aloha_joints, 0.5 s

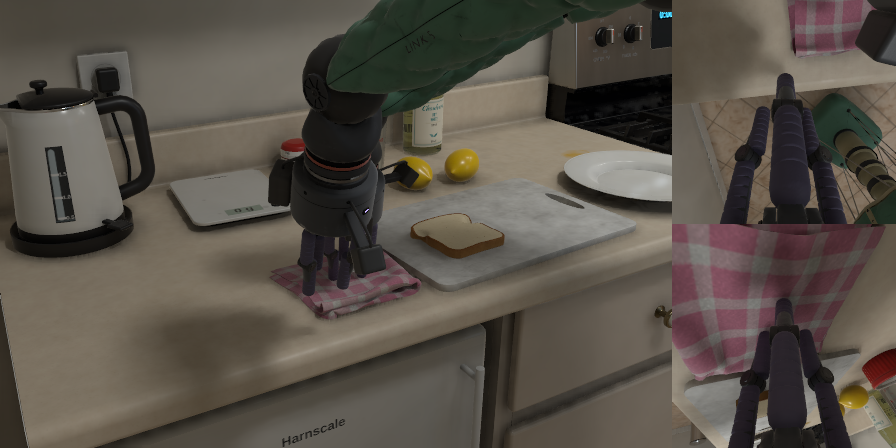R joints 2 43 29 51 -45 55 -64, 696 -273 21, 14 -28 -95, 99 -3 15, 30. L joints -22 54 10 63 -12 43 4, 674 -115 87, 21 -27 -94, -41 -90 17, 32. Torso joints 277. Camera 446 543 443, 28 -88 -39, -95 -30 -2
[-0.379, 0.945, 0.179, 1.102, -0.205, 0.754, 0.077, 0.31, 0.037, 0.747, 0.512, 0.888, -0.788, 0.962, -1.123, 0.30, 0.277]

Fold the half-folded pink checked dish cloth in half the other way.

[-0.379, 0.946, 0.179, 1.101, -0.205, 0.755, 0.077, 0.31, 0.005, 0.815, 0.478, 0.833, -0.771, 0.996, -1.120, 0.30, 0.277]
